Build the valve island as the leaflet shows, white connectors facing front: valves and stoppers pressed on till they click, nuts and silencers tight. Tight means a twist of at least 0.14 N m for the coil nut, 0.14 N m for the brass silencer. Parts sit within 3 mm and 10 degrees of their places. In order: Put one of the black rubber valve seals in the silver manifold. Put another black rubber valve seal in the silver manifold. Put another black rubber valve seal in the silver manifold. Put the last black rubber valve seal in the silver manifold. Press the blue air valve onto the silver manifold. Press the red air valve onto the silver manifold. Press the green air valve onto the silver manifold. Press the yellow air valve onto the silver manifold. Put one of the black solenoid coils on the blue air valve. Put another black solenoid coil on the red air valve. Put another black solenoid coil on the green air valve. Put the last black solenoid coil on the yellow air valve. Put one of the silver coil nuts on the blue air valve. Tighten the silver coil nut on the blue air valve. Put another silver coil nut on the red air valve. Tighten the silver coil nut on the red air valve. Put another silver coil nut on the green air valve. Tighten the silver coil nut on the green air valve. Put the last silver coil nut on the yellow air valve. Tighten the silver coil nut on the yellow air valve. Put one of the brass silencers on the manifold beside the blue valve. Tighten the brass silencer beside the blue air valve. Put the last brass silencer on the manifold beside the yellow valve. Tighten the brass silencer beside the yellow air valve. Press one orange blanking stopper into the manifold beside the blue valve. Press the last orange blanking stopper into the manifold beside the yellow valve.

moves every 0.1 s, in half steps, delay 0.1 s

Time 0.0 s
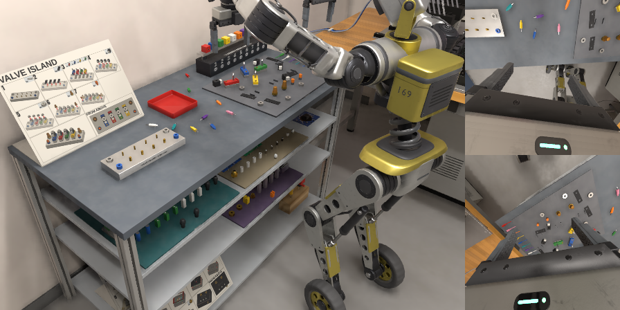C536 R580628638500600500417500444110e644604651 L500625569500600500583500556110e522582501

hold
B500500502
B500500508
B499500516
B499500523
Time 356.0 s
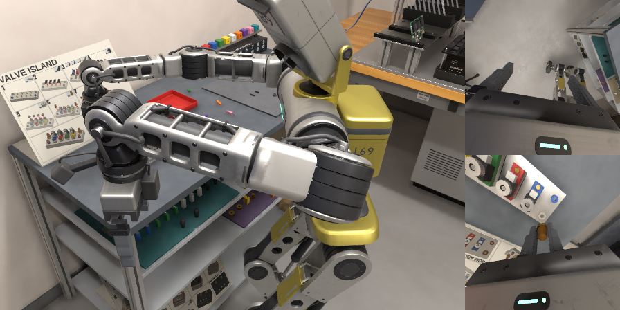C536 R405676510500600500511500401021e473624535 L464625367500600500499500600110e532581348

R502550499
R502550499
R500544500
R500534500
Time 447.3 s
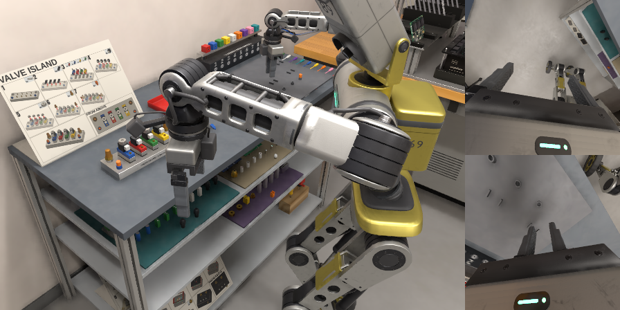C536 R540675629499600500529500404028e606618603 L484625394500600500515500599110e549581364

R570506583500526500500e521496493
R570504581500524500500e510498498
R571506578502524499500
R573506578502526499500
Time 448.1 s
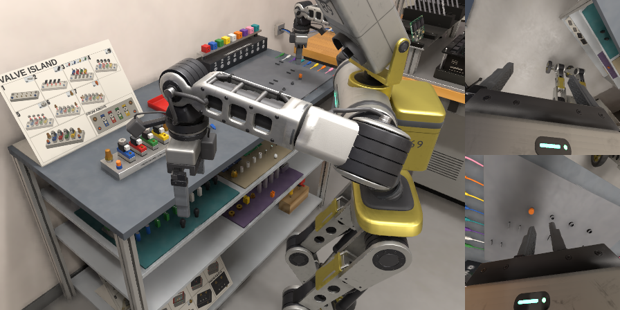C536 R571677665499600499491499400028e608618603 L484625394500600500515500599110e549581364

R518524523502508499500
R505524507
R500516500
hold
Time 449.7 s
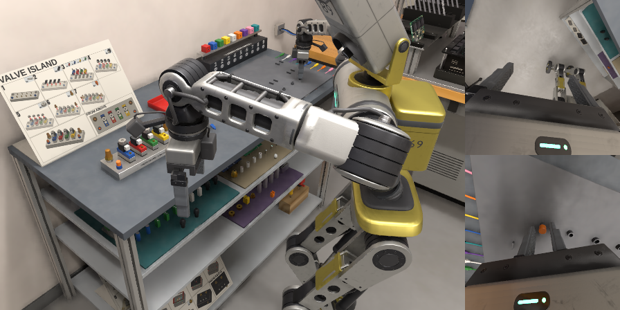C536 R575696669500600500486500401028e601622604 L484625394500600500515500599110e549581364

R500500500500500500481
hold
hold
hold
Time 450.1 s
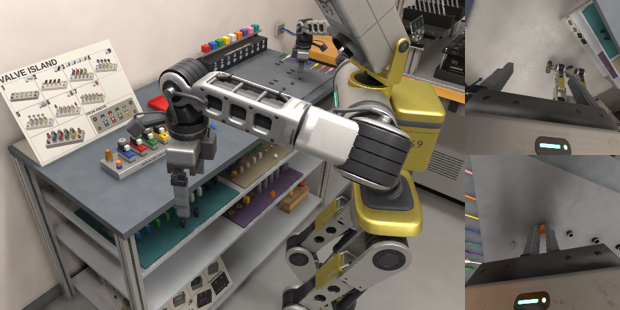C536 R575696669500600500486500401013e601622604 L484625394500600500515500599110e549581364

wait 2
R500480500
R498458494
R483440481500494500500
R463434464499488498500
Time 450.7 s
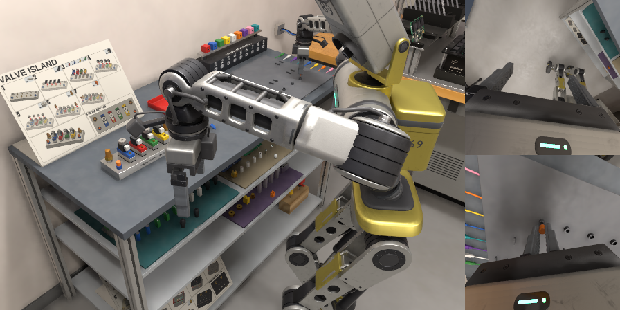C536 R574690668500600500487500401013e603621604 L484625394500600500515500599110e549581364

R443452444499482498500e530492494
R429476431498478501500
R421490423498474501500
R420494419498474501500
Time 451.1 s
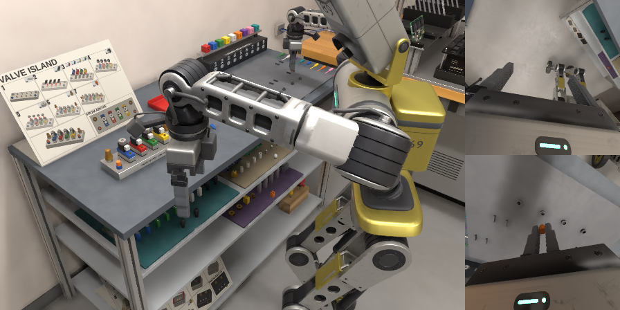C536 R559681653500600501504501400013e610618602 L484625394500600500515500599110e549581364

R418494422498476501500
R419492424498476501500
R421492423500474500500
R420492421500474500500
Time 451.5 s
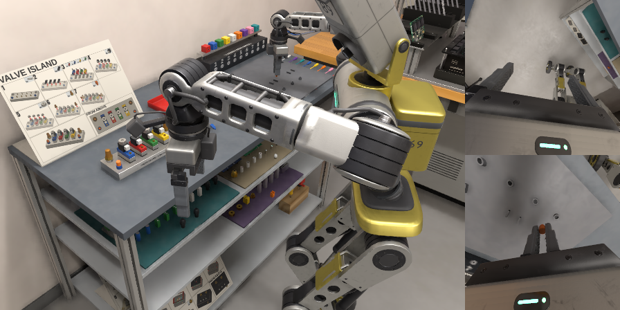C536 R543679637500600500521500402013e607618603 L484625394500600500515500599110e549581364

R420490421498474501500
R423490422498476501500
R422488420500476500500
R420486419500474500500
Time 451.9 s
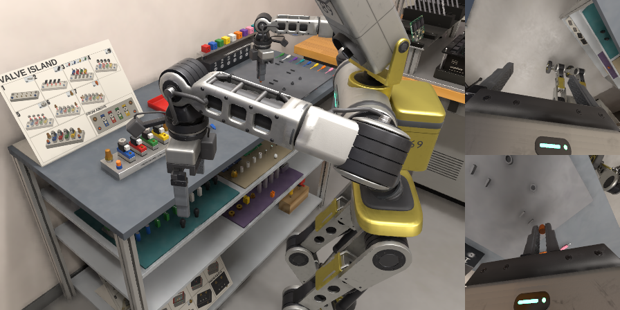C536 R526677620500600500539500408013e598621605 L484625394500600500515500599110e549581364

R420488419498474501500
R422490420500476500500e426514499
R420490421500476500500e421512493
R419490424500474500500e414512487
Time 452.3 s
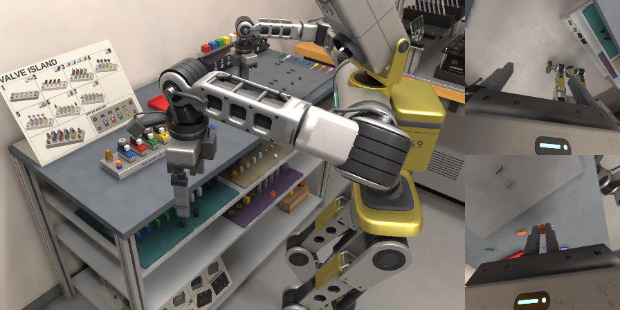C536 R507674599500600500558500419013e578626604 L484625394500600500515500599110e549581364

R420492421500474500500e413510481
R421490418500476500500e413506474
R420490421498476501500
R421492423498476501500
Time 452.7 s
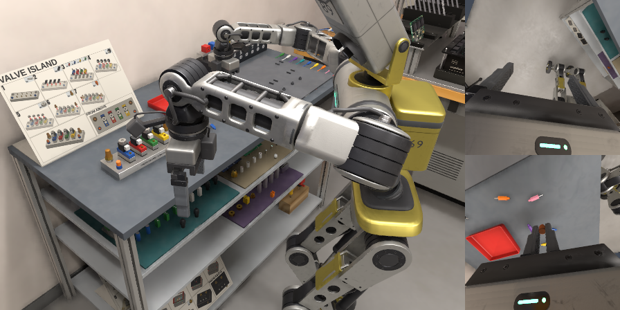C536 R489672581500600500573500432013e558628598 L484625394500600500515500599110e549581364

R421492423501476502500
R420490421501474502500
R421488423501474502500
R423488422500476500500
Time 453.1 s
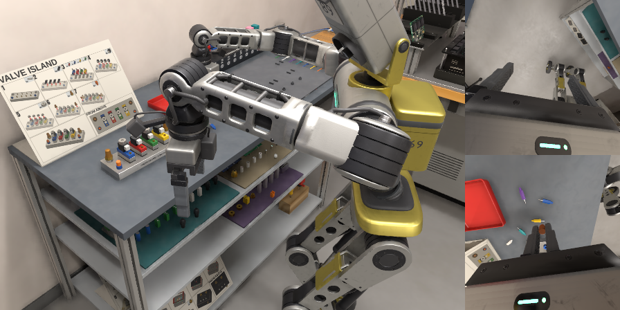C536 R472669564500600500585500447013e539627586 L484625394500600500515500599110e549581364

R427490421500476500500
R429494422501476502500
R438504437501480502500
R452512455499484503500
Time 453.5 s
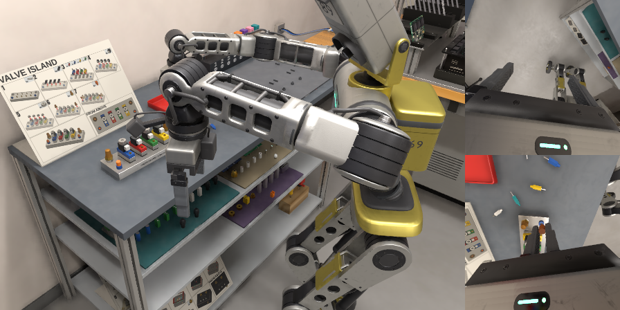C536 R458668549501600500592499461013e527625572 L484625394500600500515500599110e549581364

R474520476
R492522492
R500514500500500500500
hold
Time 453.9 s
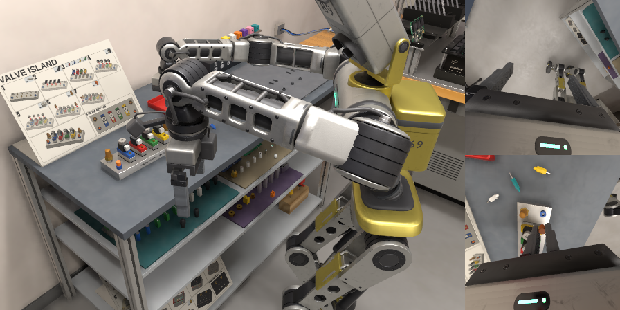C536 R454672544500600500594500466013e522626564 L484625394500600500515500599110e549581364

R500500500
hold
R500504500
R500516500
R502532499
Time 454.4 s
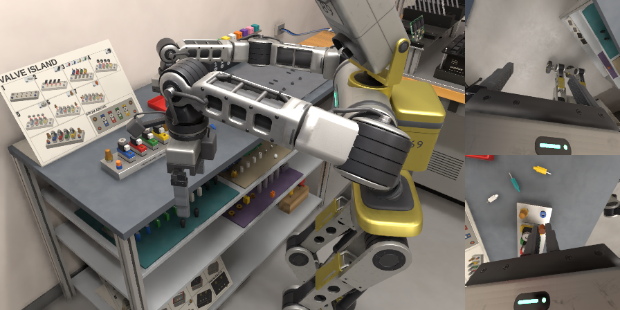C536 R454673544500600500594500466013e522626564 L484625394500600500515500599110e549581364

R502548499
R501556497
R502546499
R502532499
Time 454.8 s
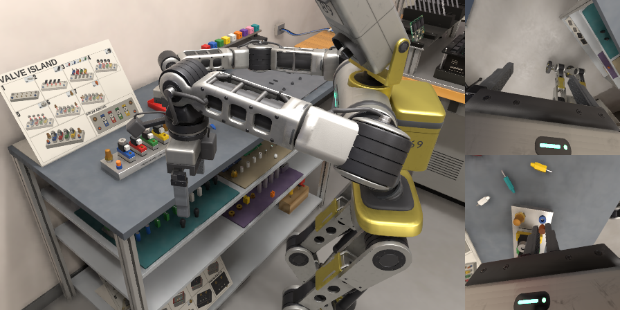C536 R454684544500600500594500466013e523630564 L484625394500600500515500599110e549581364

R500516500
R500506500
hold
hold
R501508502
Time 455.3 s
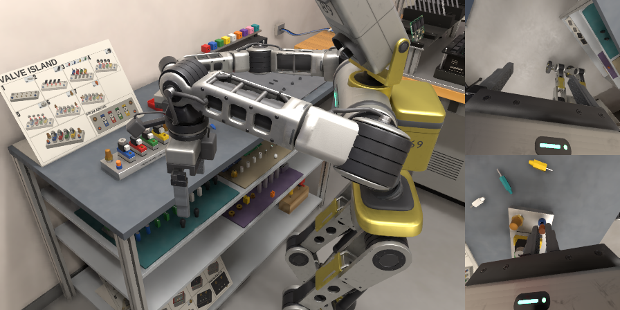C536 R454687544500600500594500466013e523633564 L484625394500600500515500599110e549581364

R501516502
R501518502
R500514500
hold
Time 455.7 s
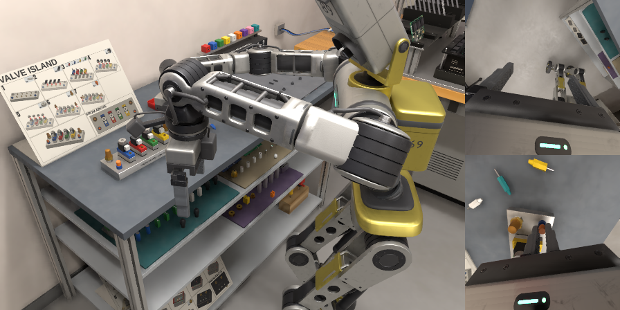C536 R454689544500600500594500466013e523634564 L484625394500600500515500599110e549581364

hold
R501500502
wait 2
R501506502
R501510502
R501512502
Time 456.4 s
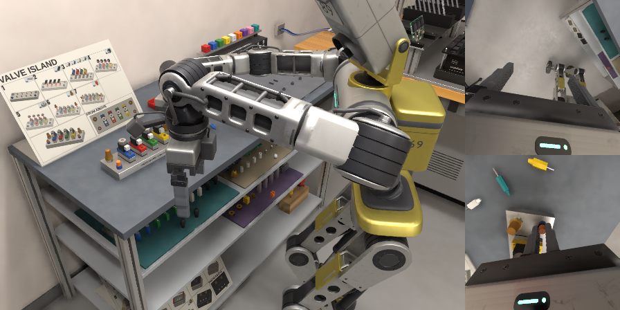C536 R454691544500600499594500466013e524635564 L484625393500600500515500599110e549581364

R501512502
R501514502
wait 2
R501504502
R501498502
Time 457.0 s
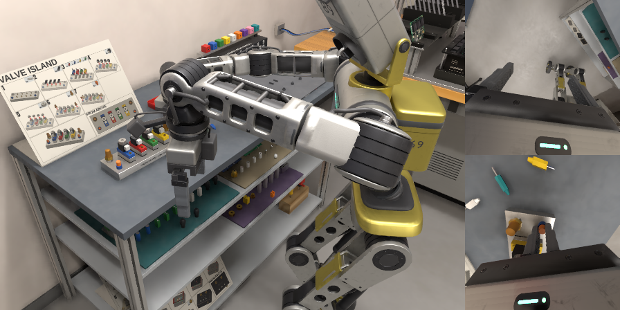C536 R454691544499600500594500466013e523635563 L484625393500600500515500599110e549581364

R501496502
hold
hold
R501496502502500499514
R501496502502500499509
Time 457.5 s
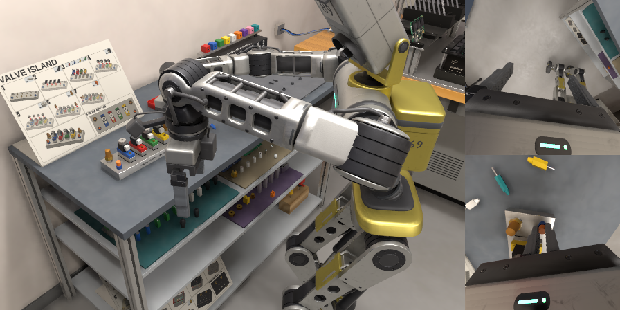C536 R454691544500600500594500466013e523635563 L484625394500600500515500599110e549581364

R500496500500500500500
hold
hold
hold
R500480500
